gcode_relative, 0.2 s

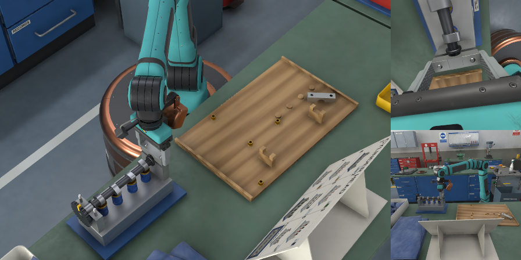R 294 -632 158, 0 0 -100, -94 34 0, 86. Camera 888 -1549 1533, -29 57 -77, 90 43 -2

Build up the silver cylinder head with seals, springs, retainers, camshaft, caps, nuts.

G91 G1 X0.5 Y0.2 Z-3.7 A0.0 B0.0 C0.0 S75.6
